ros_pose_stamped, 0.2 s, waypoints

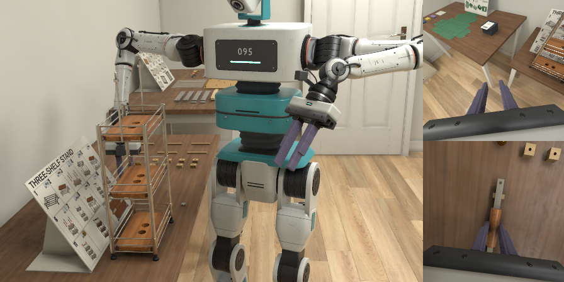R 119 -524 18, 0 0 -100, -34 94 0, 26. L 472 233 321, 57 -29 -77, -46 -89 0, 32. Base. Camera 1500 557 729, -85 -43 -31, -44 90 -4
right_pose: {position: {x: 0.1185, y: -0.5243, z: 0.0180}, orientation: {x: -0.172, y: 0.985, z: 0.002, w: 0.001}}
right_gripper: {position: 0.0261}
left_pose: {position: {x: 0.4716, y: 0.2331, z: 0.3215}, orientation: {x: 0.913, y: -0.221, z: 0.333, w: 0.081}}
left_gripper: {position: 0.0324}
base: {forward: 0.0000, left: 0.0000, turn_left: 0.000}

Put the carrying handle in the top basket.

right_pose: {position: {x: 0.1185, y: -0.5243, z: 0.0182}, orientation: {x: -0.168, y: 0.986, z: 0.002, w: 0.001}}
right_gripper: {position: 0.0000}
